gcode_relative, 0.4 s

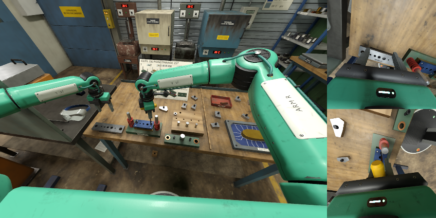R 537 103 151, -1 -1 -100, -95 -30 1, 19. L 596 395 114, -1 -1 -100, 8 -100 1, 68. Base. Head 3 46. Camera 136 6 616, 69 3 -72, 5 -100 0

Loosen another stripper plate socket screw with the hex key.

T1 G91 G1 X0.2 Y0.1 Z0.1 A0.3 B-0.1 C44.6 S11.3
